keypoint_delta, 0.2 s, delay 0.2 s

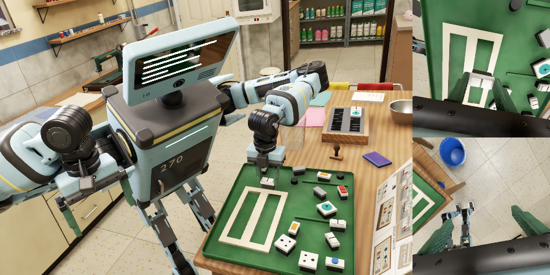R -289 420 495, 0 100 0, -78 0 -62, 110. L 101 628 809, -1 100 -1, 89 0 -46, 44. Base. Camera 757, -8 48 88, 99 16 0

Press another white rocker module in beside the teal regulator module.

R500500500 L574499567494500505511501495 B500500500
